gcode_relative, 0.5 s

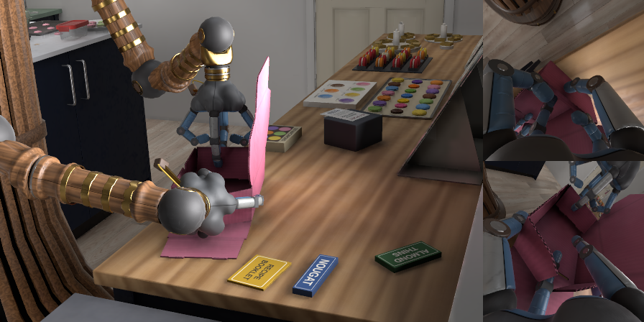R 634 -130 840, -23 92 -33, 97 25 0, 168, tips 0 -96 180, 32 6 190, 1 92 182, -20 1 187. L 558 70 867, 2 -9 -100, -25 96 -9, 29, tips 0 14 173, 35 0 132, -1 -35 185, -34 0 132. Base. Camera 1237 -1340 1411, -38 86 -34, 92 39 -5

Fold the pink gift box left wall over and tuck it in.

T1 G91 G1 X0.0 Y0.0 Z0.0 A0.0 B0.0 C0.0 S153.0
T2 G91 G1 X0.0 Y0.0 Z0.0 A0.0 B0.0 C0.0 S9.4
T2 M100 (thumb) 0.0 -7.0 -4.1
T2 M100 (middle) -0.2 5.6 0.5
